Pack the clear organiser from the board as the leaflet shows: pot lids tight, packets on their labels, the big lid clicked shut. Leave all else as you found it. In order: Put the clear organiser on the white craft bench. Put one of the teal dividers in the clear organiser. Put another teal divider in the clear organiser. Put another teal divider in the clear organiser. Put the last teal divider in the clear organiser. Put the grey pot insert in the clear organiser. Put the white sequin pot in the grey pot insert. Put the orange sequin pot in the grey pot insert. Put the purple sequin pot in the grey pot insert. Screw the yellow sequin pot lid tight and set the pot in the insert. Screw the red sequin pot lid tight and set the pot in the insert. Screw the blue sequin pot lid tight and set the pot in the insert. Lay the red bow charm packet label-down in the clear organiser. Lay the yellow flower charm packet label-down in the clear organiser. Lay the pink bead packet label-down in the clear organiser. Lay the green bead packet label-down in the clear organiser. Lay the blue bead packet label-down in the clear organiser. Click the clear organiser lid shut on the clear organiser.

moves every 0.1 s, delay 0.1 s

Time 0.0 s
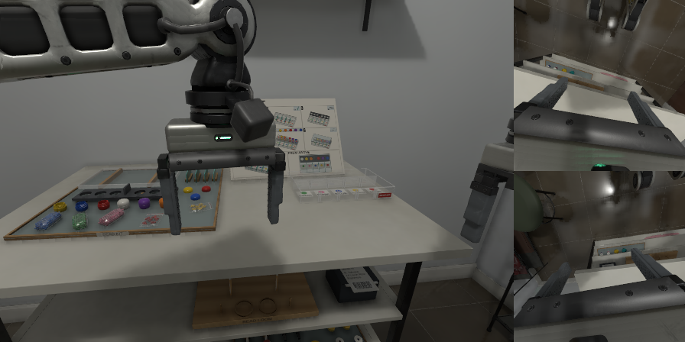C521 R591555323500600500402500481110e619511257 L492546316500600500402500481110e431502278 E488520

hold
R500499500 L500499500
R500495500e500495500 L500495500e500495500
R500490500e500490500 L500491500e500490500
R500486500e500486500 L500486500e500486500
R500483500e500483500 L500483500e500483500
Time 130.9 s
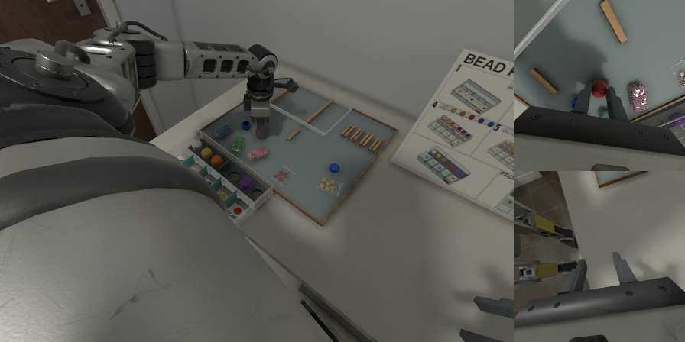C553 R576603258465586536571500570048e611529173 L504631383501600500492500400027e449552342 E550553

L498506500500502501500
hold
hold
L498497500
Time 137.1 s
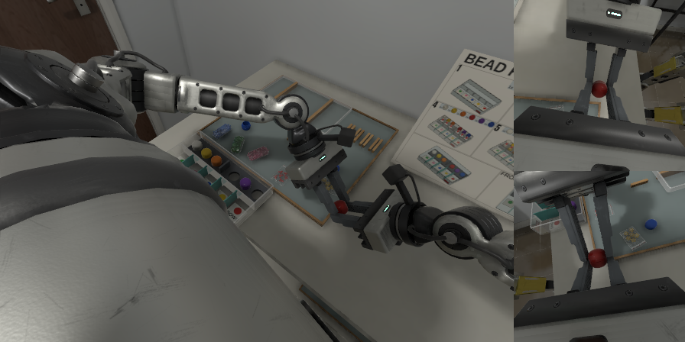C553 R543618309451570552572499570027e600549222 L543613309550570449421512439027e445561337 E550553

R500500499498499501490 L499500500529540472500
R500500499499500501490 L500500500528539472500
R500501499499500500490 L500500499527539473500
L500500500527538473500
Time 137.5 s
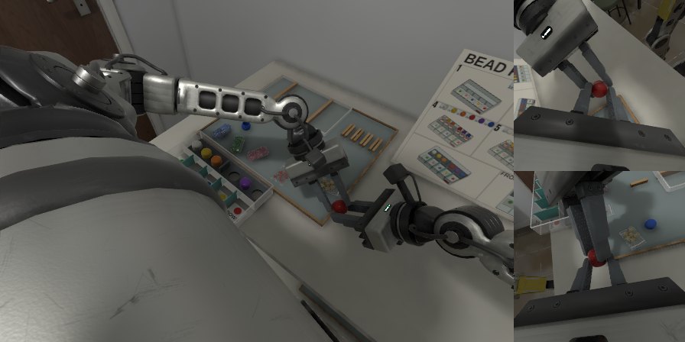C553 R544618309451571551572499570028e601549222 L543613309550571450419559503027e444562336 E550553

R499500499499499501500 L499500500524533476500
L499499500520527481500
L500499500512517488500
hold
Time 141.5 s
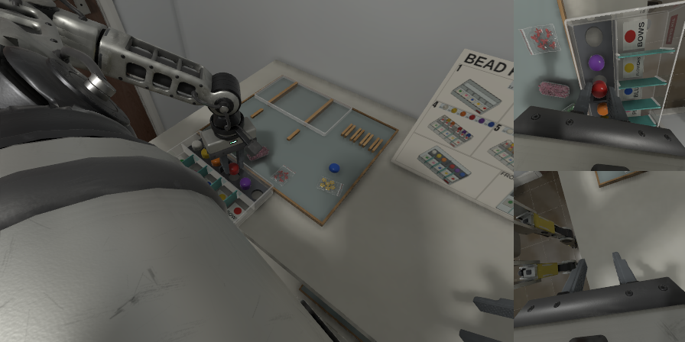C553 R576603258465587536571500570048e611528173 L486625344500600500411500455027e424535334 E550553

hold
L500506499
L500512499
L500513499
L500511500
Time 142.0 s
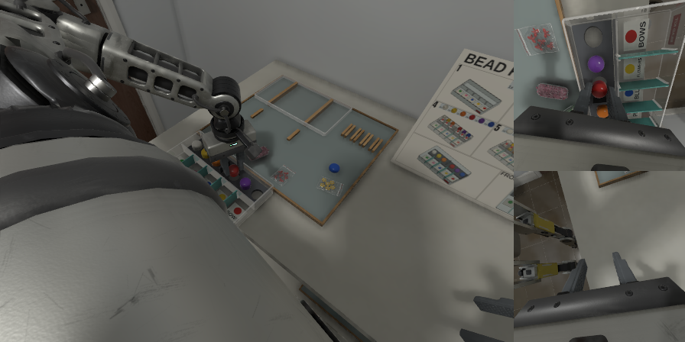C553 R577603258465587536571500570048e611528173 L486628344500600500411500455027e424536334 E550553

L500508500
L500506500
hold
L500501500
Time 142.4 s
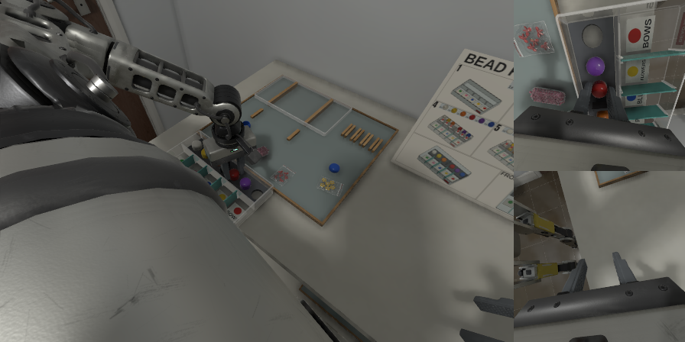C553 R577603258465587536571500570048e611528173 L486631344500600500411500455027e425539334 E550553

hold
hold
L500501500500500500511
hold
hold
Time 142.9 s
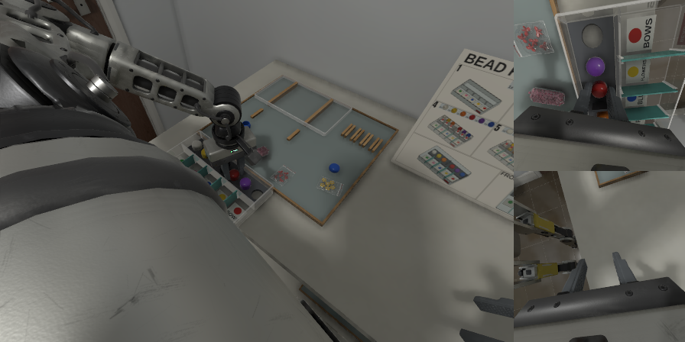C553 R577603258465587536571500570048e611528173 L486632344500600500411500455038e425539334 E550553

hold
L500494500
L500483500
L504477501500495500500
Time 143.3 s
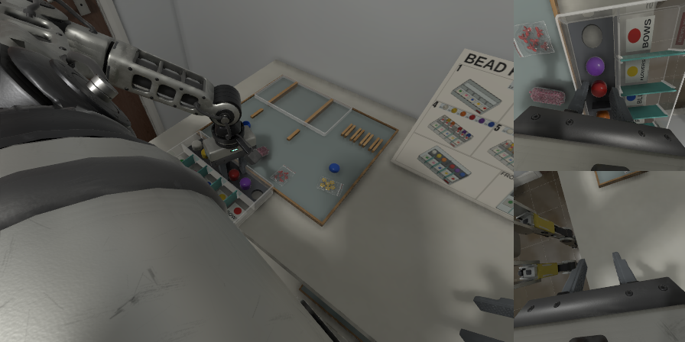C553 R576603258465587536571500570048e611528173 L486630344500600500411500455038e425538334 E550553

L511477501500487500500
L520482502500478500500
L528490503500469500500
L533496504500462500500
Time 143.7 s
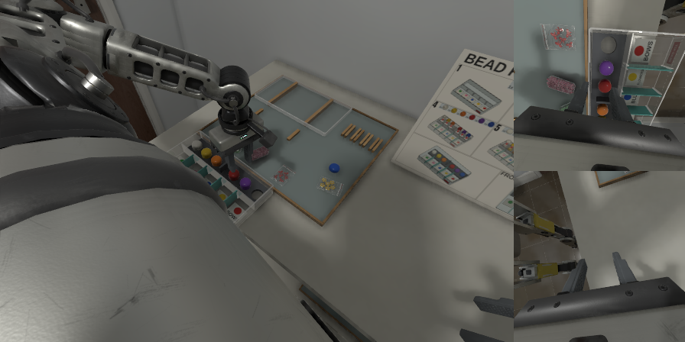C553 R577603258465587536571500570048e611528173 L492621344500600500424500435038e425537335 E550553

L535498504500460500500e525526509
L535499504500459500500e527527507
L536500505500459500500e529527506
L535501504499458500500
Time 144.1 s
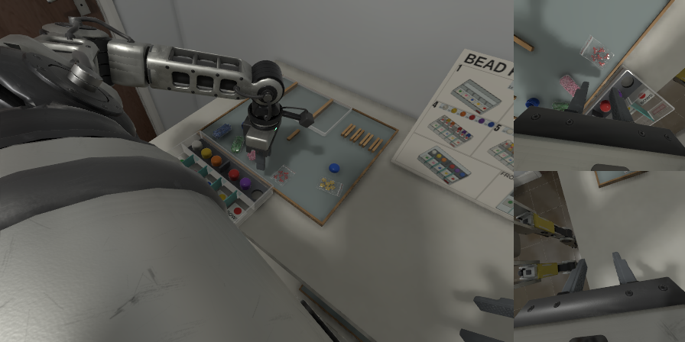C553 R577603258465587536571500570048e611528173 L507621346500600500475500403038e435549338 E550553

L536499505500458500500
L536500504500459500500
L536500504500459500500
L536500504501458500500
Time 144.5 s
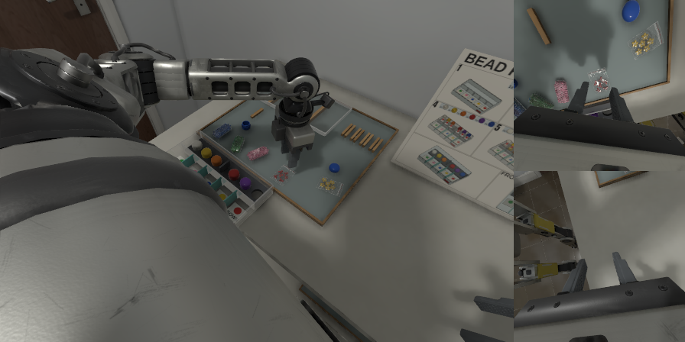C553 R577603258465587536571500570048e611528173 L522621348500600499536500407038e449559339 E550553

L536500504501458500500
L536500504500459499500
L535500504500460499500
L534502504500461500500
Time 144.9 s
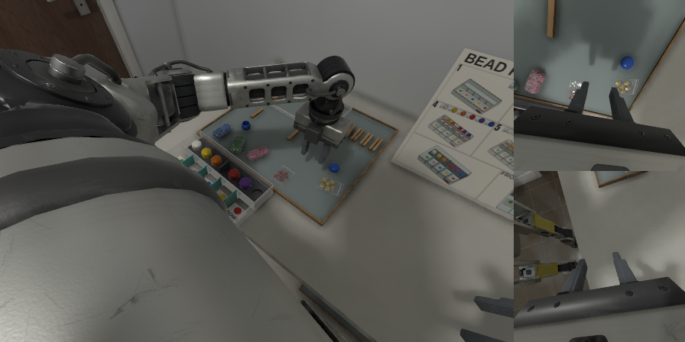C553 R577603258465587536571500570048e611528173 L538620349500600500583500445038e465566338 E550553

L533504504500462500500
L528507503500467500500
L520510503501476500500
L512510502501486500500
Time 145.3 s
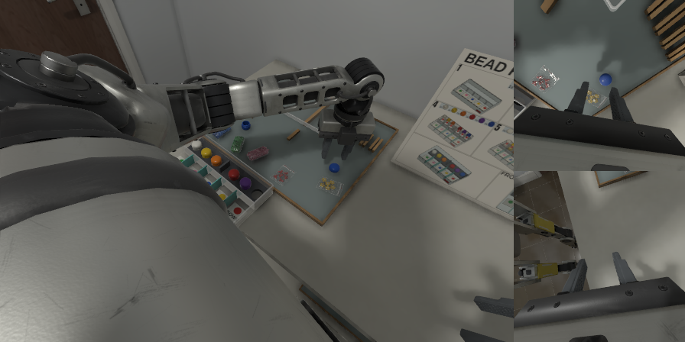C553 R576603258465587536571500570048e611528173 L551623351500600500600500494038e480569335 E550553

L505505501500494499500
L501501500
L500500500500500500500
hold
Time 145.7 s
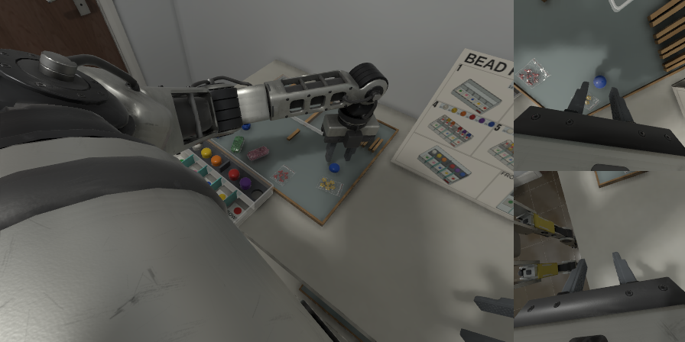C553 R577603258465587536571500570048e611528173 L553625351500600500600500503038e483570333 E550553

L500500500
L500504500
L501511499
L501516499
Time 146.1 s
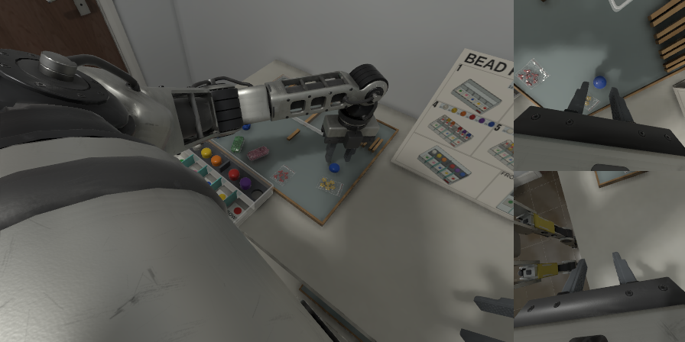C553 R577603258465587536571500570048e611528173 L553625351500600500600500503038e483571333 E550553

L501517499
L500515500
L500512500
L500508501
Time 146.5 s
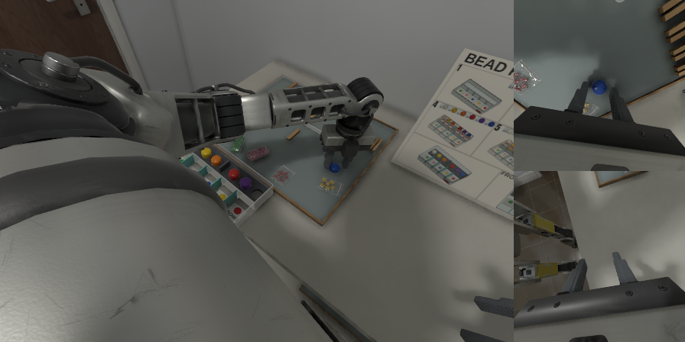C553 R576603258465587536571500570048e611528173 L553633351500600500600500503038e484572331 E550553

L500503500
hold
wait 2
L500500500500500500461
hold
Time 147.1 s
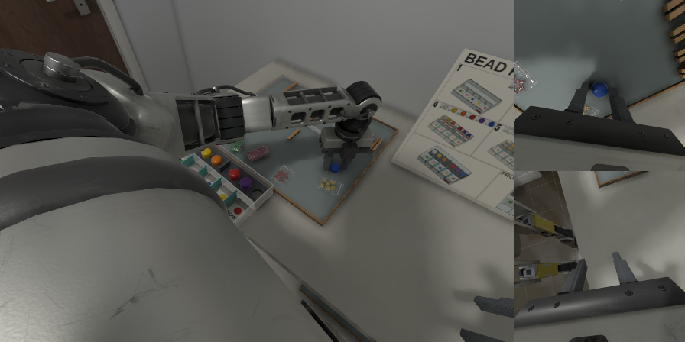C553 R577603258465587536571500570048e611528173 L553634351500600500600500503038e485573331 E550553

hold
hold
L500494500
L500484500
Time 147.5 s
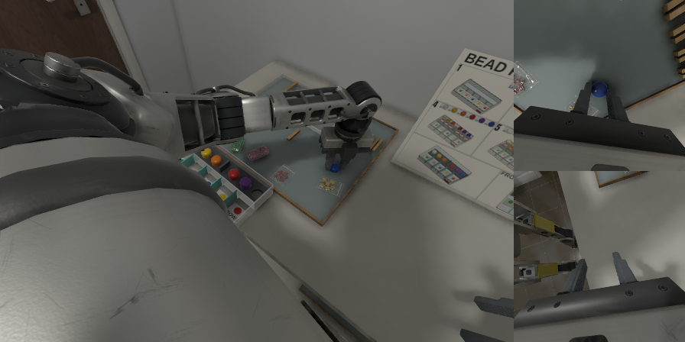C553 R577603258465587536571500570048e611528173 L553634351500600500600500503028e485573331 E550553

L498474502501498500500
L493469505500495500500
L484470510499489500500
L473474518499480500500
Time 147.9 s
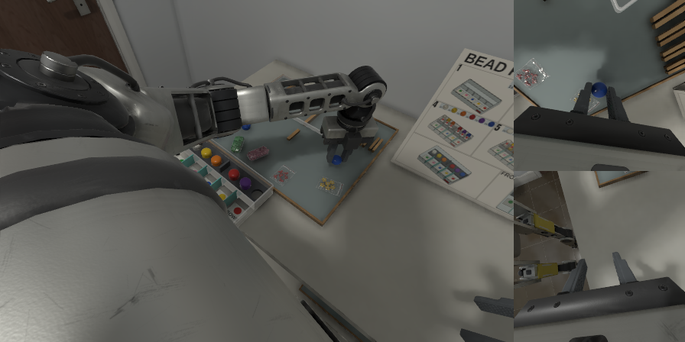C553 R576603258465587536571500570048e611528173 L552625352500600501600500506028e482570333 E550553

L463482525500473500500
L458489528500470500500e468498504
L457494529500469500500
L456497530499468500500
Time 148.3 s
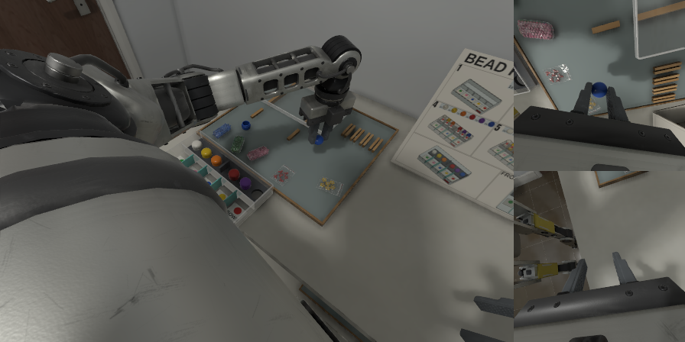C553 R576603258465587536571500570048e611528173 L538616362501600500591499541027e470568337 E550553

L455499531499467500500
L454499531500467500500
L455499530500467501500
L456499530500467501500
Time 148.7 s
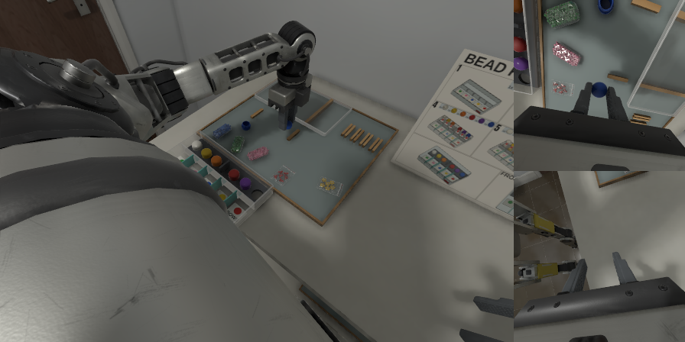C553 R577603258465587536571500570048e611528173 L518615375501600500561499580027e457566337 E550553

L457500529500469500500
L459501528500470500500
L465504524500474500500
L473507518500481500500
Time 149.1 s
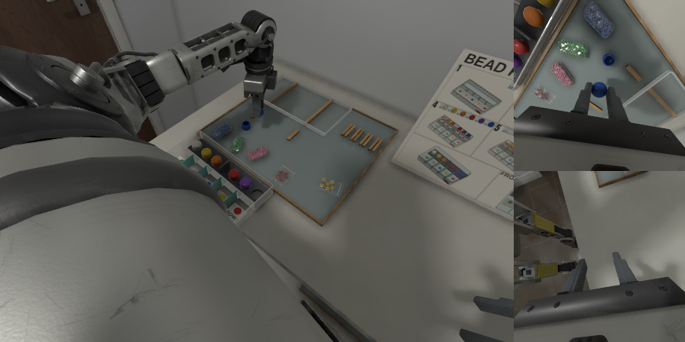C553 R577603258465587536571500570048e611528173 L500615387500600500517500599027e448562337 E550553

L484506511500489500500
L493503505500495501500
hold
hold
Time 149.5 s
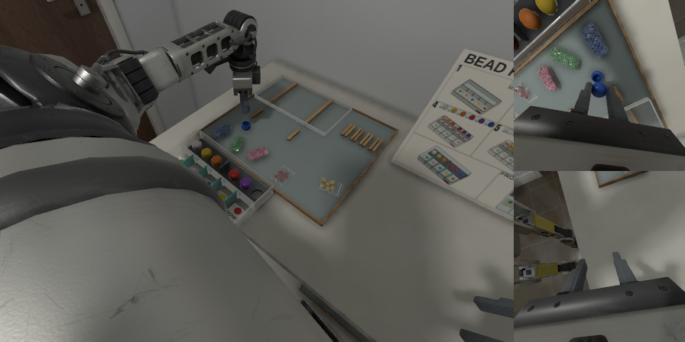C553 R577603258465587536571500570048e611528173 L492617393500600500497500600027e446562337 E550553

L501509497
L501519496
L501524497
L500522498500500499500
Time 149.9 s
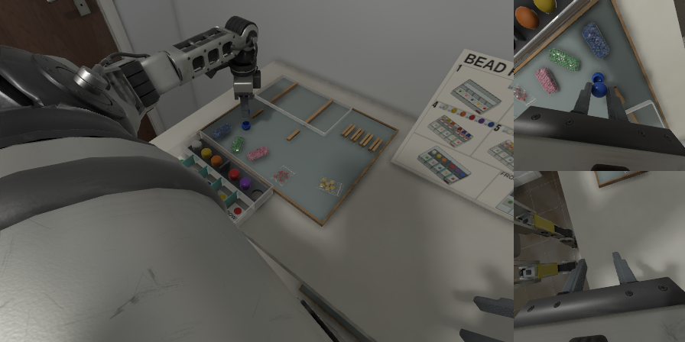C553 R577603258465587536571500570048e611528173 L492620392500600500497500600027e447563337 E550553

L500517499
L500513500
L501509500
L500507500
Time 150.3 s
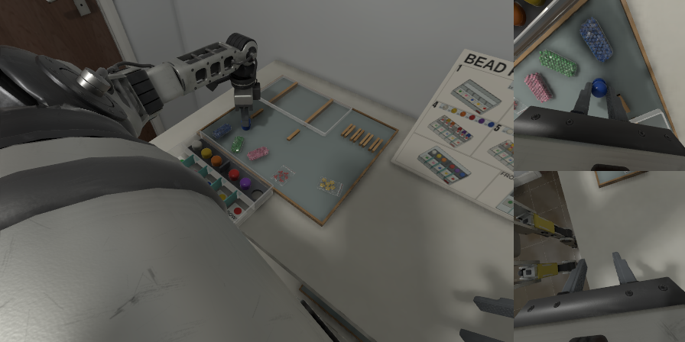C553 R577603258465587536571500570048e611528173 L492629391501600500497500600027e448566335 E550553

L500507500
L500509500
hold
L500506500
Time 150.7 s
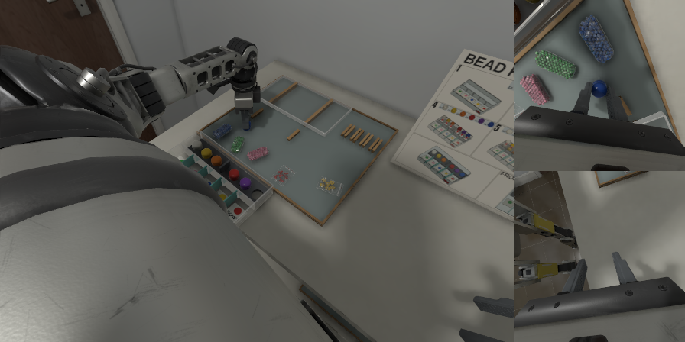C553 R577603258465587536571500570048e611529173 L492631392501600500497500600027e448566336 E550553

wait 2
L500506500500514500500
L500506500501528500500
L500506500501539501500
L500506500500546501500
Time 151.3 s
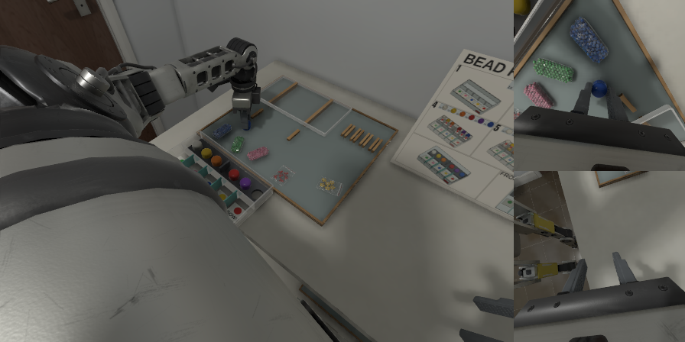C553 R577603258465587536571500570048e611529173 L492631392501600500517499599027e448566336 E550553

L500506500500550501500
L500506499500550500500e499500500
L500506499500550500500e499500500
L499506499500551501500e500499500
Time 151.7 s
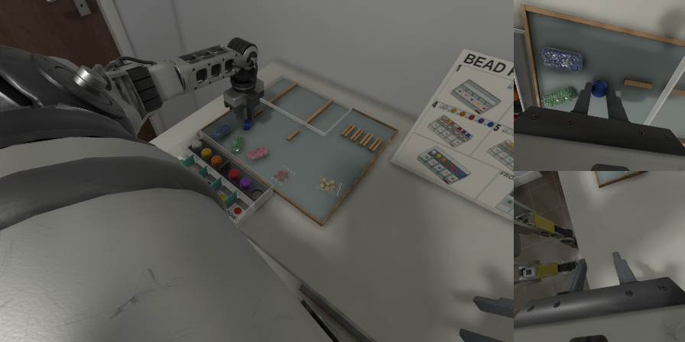C553 R577603258465587536571500570048e611528173 L492631392500600500577499564027e448564337 E550553

L499506499500551501500
L499506499500550501500
L499506499500550500500
L499506499500550501500
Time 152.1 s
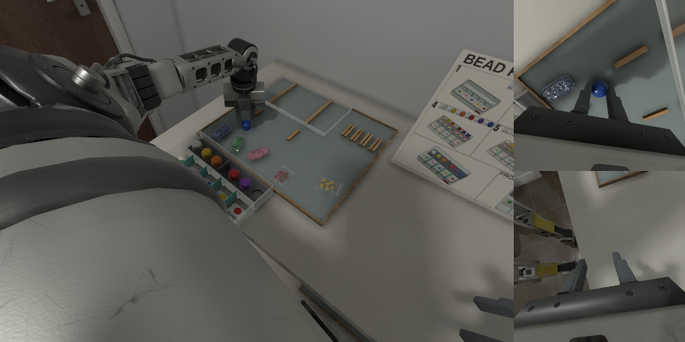C553 R577603258465587536571500570048e611529173 L493631392500600501600500496027e447563337 E550553

L499506499500550501500
L498506499500550501500
L498506499500550501500
L498506499500549501500
